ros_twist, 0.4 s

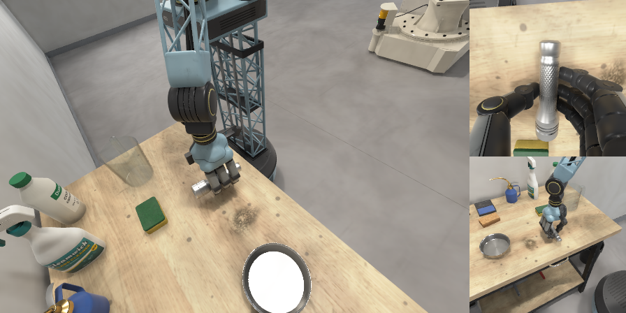R 415 559 51, 0 0 -100, 11 99 0, 21, tips 0 -23 176, 30 22 178, 0 22 178, -30 22 178. Camera 558 922 581, -33 -56 -76, -77 63 -13

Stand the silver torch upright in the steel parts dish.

twist: {linear: {x: 0.000, y: 0.000, z: 0.006}, angular: {x: 0.00, y: 0.00, z: 0.00}}
gripper: {position: 0.007}
thumb: {thumb_x: 0.000, thumb_y: 0.000, thumb_z: 0.000}
index: {index_x: 0.000, index_y: 0.000, index_z: 0.000}
middle: {middle_x: 0.000, middle_y: 0.000, middle_z: 0.000}
ring: {ring_x: 0.000, ring_y: 0.000, ring_z: 0.000}
